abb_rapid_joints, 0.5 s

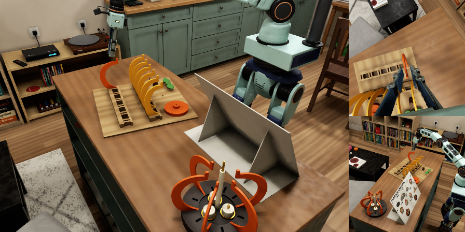R joints 34 67 -1 33 6 67 -22, 675 -402 220, 24 -5 -97, -24 -97 -1, 24. Torso joints 458. Base. Camera 1108 787 716, -45 -68 -58, -83 55 0
MoveAbsJ [33.7,67.4,-0.6,32.7,6.5,66.9,-21.7], vmax, fine, tool0;
g_MoveTo 24.0;
Set_torso [458.4];
Set_base [0.0,0.0,0.0];

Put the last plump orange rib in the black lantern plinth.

MoveAbsJ [32.4,73.4,-1.0,29.2,5.9,63.9,-21.1], vmax, fine, tool0;
